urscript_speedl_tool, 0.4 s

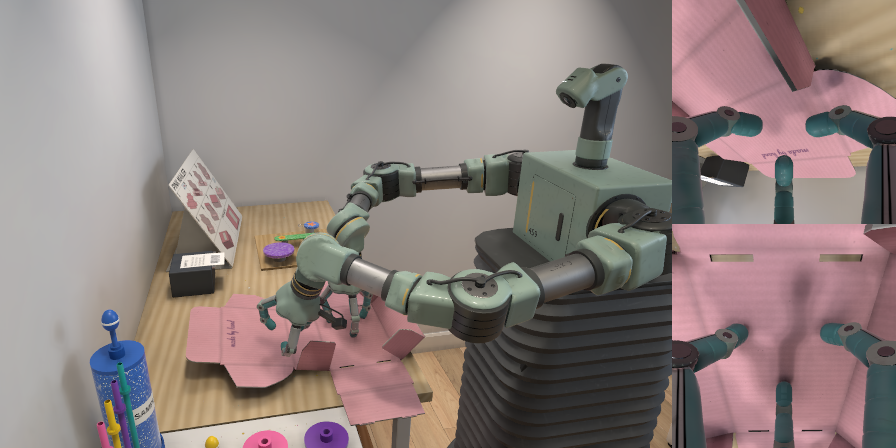R 26 659 1010, 1 100 0, 95 -1 -31, 75, tips 0 -46 147, 40 23 147, -39 23 147. L -112 601 866, -34 90 28, 11 33 -94, 43, tips 0 30 132, 26 -15 133, -26 -15 133. Base. Camera 677, 0 38 93, 100 1 0

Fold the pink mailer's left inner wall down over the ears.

speedl(in_tool([-0.001, 0.001, 0.001, 0.00, 0.00, 0.00]), a=5) # right
rq_move(119) # right
set_thumb([0.000, 0.000, -0.001]) # right
set_index([0.000, 0.000, 0.000]) # right
set_middle([0.000, 0.000, 0.000]) # right
speedl(in_tool([0.012, 0.005, 0.015, 0.00, 0.00, 0.00]), a=5) # left
rq_move(177) # left
set_thumb([0.000, 0.000, 0.000]) # left
set_index([0.000, 0.000, 0.000]) # left
set_middle([0.000, 0.000, 0.000]) # left
set_base([0.000, 0.000, 0.000])
